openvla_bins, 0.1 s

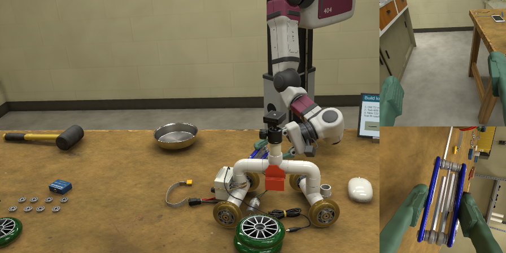R 209 77 1258, -90 42 9, -43 -87 -24, 36. L 1092 -351 1560, -14 61 -78, -99 -15 5, 100. Camera 669, -9 -90 -42

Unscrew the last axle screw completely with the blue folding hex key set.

128 129 128 133 122 139 1 128 128 128 128 128 128 255
